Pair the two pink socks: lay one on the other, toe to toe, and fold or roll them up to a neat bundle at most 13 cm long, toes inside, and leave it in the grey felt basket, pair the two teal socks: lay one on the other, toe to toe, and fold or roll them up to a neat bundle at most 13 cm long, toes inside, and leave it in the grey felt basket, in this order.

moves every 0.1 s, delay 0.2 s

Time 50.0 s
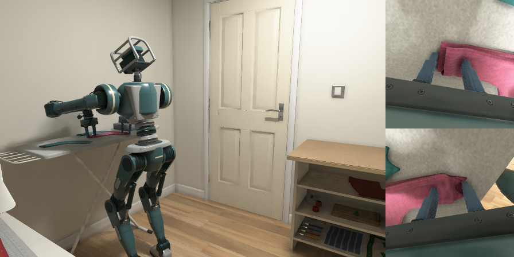C510 R376602747490599500599510499043e433541801 L321602720506600508557491581044e297545644

L500501500500500500500
hold
hold
hold
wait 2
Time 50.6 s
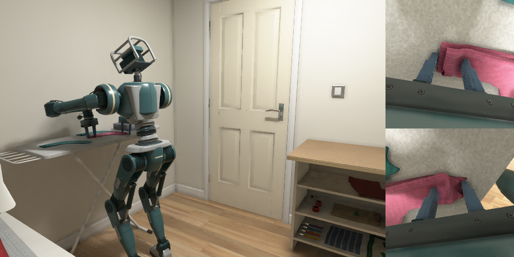C510 R376602747490600500600510499043e433541801 L321602720505600508557491581044e297544644

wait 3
L500502500
hold
R500502500500500500490 L500503501500500499489
R498502500 L501503502
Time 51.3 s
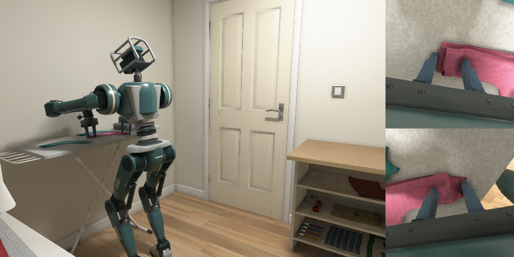C510 R376602747490600500600510499043e433541801 L321602720505600508557491581044e297544644

R495502500500500500490 L503502505501500500480
R494502501499500500490 L504502506500500500500
R493502501499500501490 L503502505500500500490
R493501500500500501490 L503502505500500500490
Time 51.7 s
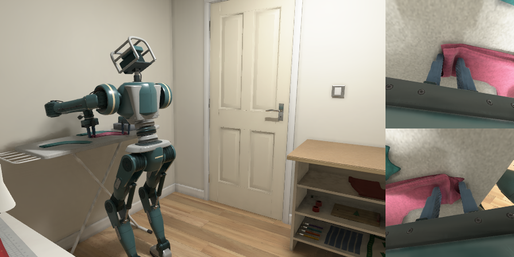C510 R375603747490600500600510499025e432541801 L322602722505600508557490581022e297544645

R493501500500500500490 L503503504499500500493
R494502500500500500492 L503502504500500500494
R494502500500500500493 L504502505
hold
